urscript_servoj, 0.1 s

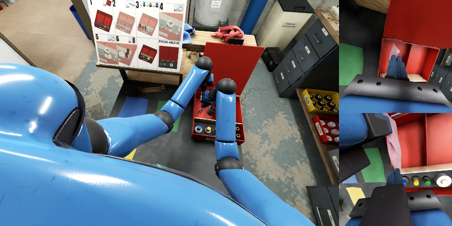R joints -24 26 92 10 -103 12, 560 42 170, 15 26 -95, 29 -93 -21, 3. L joints -12 33 80 5 -97 -148, 663 78 174, 25 -13 -96, 30 -93 21, 3. Torso joints 716. Base. Head 26 60. Camera 90 28 825, 45 22 -87, 44 -90 0
servoj([-0.4225, 0.4471, 1.6059, 0.1792, -1.7980, 0.2097]) # right
rq_move(248) # right
servoj([-0.2011, 0.5828, 1.3921, 0.0798, -1.6939, -2.5913]) # left
rq_move(247) # left
set_torso([0.716])
set_base([0.000, 0.000, 0.0000])
set_head([0.4514, 1.0494])

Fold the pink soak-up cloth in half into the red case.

servoj([-0.4389, 0.4307, 1.5713, 0.1729, -1.7436, 0.2163]) # right
rq_move(244) # right
servoj([-0.1888, 0.5497, 1.3892, 0.0770, -1.6511, -2.6085]) # left
rq_move(246) # left
set_base([0.000, 0.000, 0.0001])
set_head([0.4489, 1.0500])
